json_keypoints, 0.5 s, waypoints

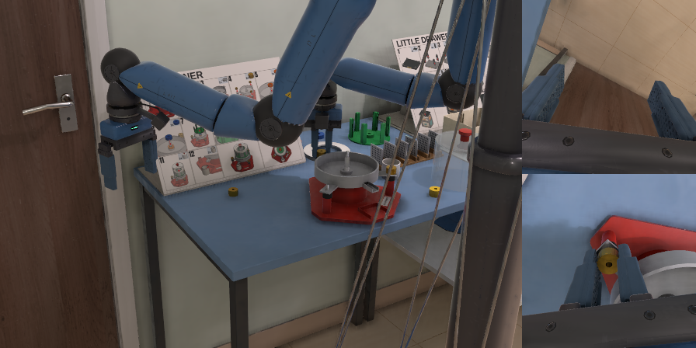R 393 -127 87, 0 -1 -100, -84 -54 0, 22. L 499 396 177, 0 0 -100, 0 100 0, 94. Base. Camera -516 1176 749, 59 -69 -42, -76 -65 -1
{"right": {"points": [392.9, -125.0, 207.2, 411.0, -115.0, 87.1, 375.5, -138.1, 87.3]}, "left": {"points": [499.0, 396.3, 297.2, 498.9, 453.3, 177.2, 498.9, 339.3, 177.1]}, "base": [0.0, 0.0, 0.000]}

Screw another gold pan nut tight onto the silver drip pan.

{"right": {"points": [393.9, -125.0, 206.9, 403.6, -126.0, 86.9, 383.3, -127.0, 86.9]}, "left": {"points": [499.1, 396.7, 297.2, 499.1, 453.7, 177.2, 499.1, 339.7, 177.2]}, "base": [0.0, -0.1, 0.000]}
